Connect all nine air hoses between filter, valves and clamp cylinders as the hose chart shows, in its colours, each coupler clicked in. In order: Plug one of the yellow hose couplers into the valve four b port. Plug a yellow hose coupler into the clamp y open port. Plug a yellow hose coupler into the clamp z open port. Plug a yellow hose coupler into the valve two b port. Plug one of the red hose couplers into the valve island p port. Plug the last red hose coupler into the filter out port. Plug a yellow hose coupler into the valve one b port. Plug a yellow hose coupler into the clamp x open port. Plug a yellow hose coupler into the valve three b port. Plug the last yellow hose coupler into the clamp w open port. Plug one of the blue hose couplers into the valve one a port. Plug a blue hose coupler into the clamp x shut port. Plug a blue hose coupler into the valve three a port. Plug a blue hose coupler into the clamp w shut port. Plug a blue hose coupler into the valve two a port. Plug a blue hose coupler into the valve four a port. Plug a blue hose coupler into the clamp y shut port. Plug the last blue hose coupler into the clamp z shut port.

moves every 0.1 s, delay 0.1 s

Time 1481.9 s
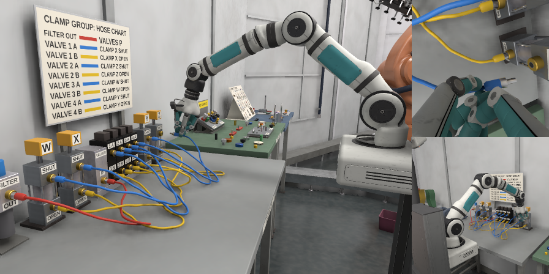C512 R473564564474597504498495600016t500490647i480506593m517523646r494508647l513504624e574468515

R493498501499494498500
R495498501499495499500
R497498500500497499500
R499499500
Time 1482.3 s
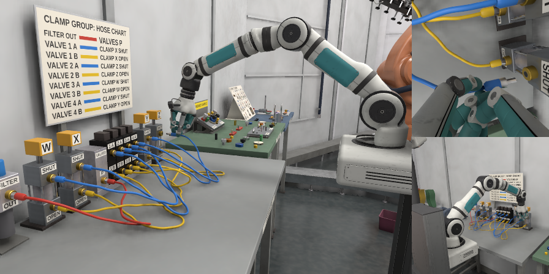C512 R471564564477597501491497600016t500490647i480506593m517523646r494508647l513504624e571472517

hold
hold
hold
R500498501
R498498501499500500500
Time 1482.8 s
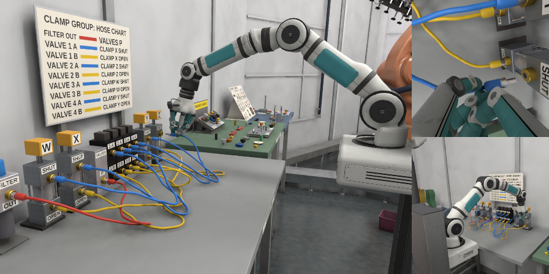C512 R470564564477597501491496599016t500490647i480506593m517523646r494508647l513504624e571473517

R497498500499499499500
R497498500
R497498501500500499500
R498498501
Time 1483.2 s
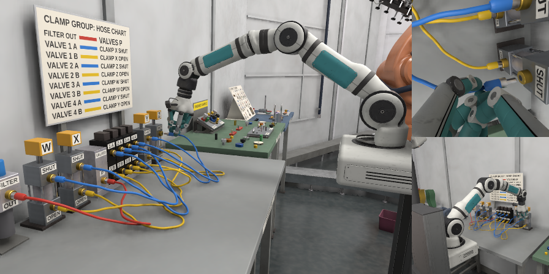C512 R468564564478598500490498599016t500490647i480506593m517523646r494508647l513504624e569475517

hold
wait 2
R501499500
R500499500
R499499500
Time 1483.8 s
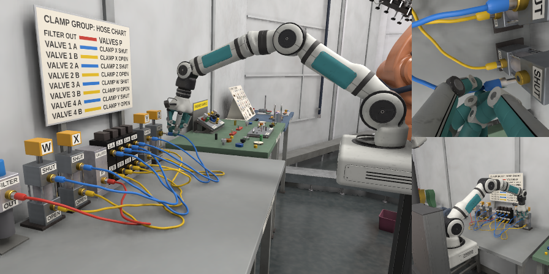C512 R468563564478598500490498599016t500490647i480506593m517523646r494508647l513504624e568476517

R499499501
hold
R500499501
R499499501
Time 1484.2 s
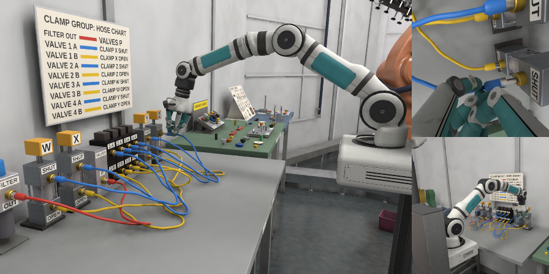C512 R467563564479598500490498599016t500490647i480506593m517523646r494508647l513504624e568477518

hold
R500499501
R500498501
hold
